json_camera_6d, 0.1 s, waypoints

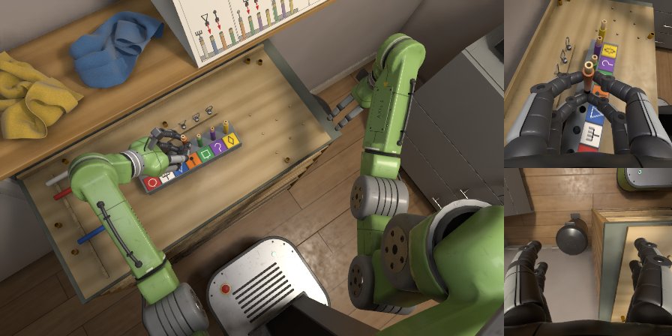R 295 -168 925, -8 27 96, -83 52 -21, 126, tips 18 -74 147, 18 74 147, -18 74 147, -18 -74 147. L -181 -54 815, 46 -28 84, 70 70 -15, 9, tips 19 12 146, 18 -13 146, -18 -6 146, -18 5 146. Base. Camera 894, 8 -27 -96
{"right": {"position": [0.295, -0.168, 0.925], "rotation": [0.560, 0.809, -0.181, -0.825, 0.523, -0.215], "gripper": 0.126, "thumb": [0.018, -0.074, 0.147], "index": [0.018, 0.074, 0.147], "middle": [-0.018, 0.074, 0.147], "ring": [-0.018, -0.074, 0.147]}, "left": {"position": [-0.181, -0.054, 0.815], "rotation": [0.547, -0.654, -0.523, 0.697, 0.701, -0.148], "gripper": 0.009, "thumb": [0.019, 0.012, 0.146], "index": [0.018, -0.013, 0.146], "middle": [-0.018, -0.006, 0.146], "ring": [-0.018, 0.005, 0.146]}, "base": [0.000, 0.000, 0.000]}

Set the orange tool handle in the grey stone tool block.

{"right": {"position": [0.295, -0.169, 0.925], "rotation": [0.560, 0.809, -0.180, -0.825, 0.523, -0.214], "gripper": 0.126, "thumb": [0.018, -0.074, 0.147], "index": [0.018, 0.074, 0.147], "middle": [-0.018, 0.074, 0.147], "ring": [-0.018, -0.074, 0.147]}, "left": {"position": [-0.182, -0.053, 0.815], "rotation": [0.546, -0.654, -0.524, 0.699, 0.700, -0.144], "gripper": 0.000, "thumb": [0.019, 0.005, 0.143], "index": [0.018, -0.001, 0.141], "middle": [-0.018, 0.005, 0.140], "ring": [-0.018, -0.006, 0.141]}, "base": [0.000, 0.001, 0.000]}
